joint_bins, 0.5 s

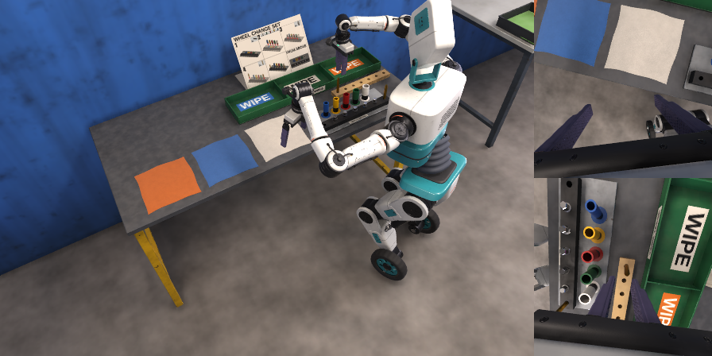R joints 109 22 -92 70 -75 101 -18, 532 -128 981, -1 0 -100, 93 -38 -1, 33. L joints 120 77 -89 106 -81 107 -149, 414 410 1019, 21 0 -98, 0 -100 0, 128. Torso joints 262. Base. Camera -424 1416 2264, 47 -46 -76, -76 -64 -8

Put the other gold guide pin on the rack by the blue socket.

118 126 125 128 122 118 127 66 128 128 128 128 128 128 128 255 128 128 128 128
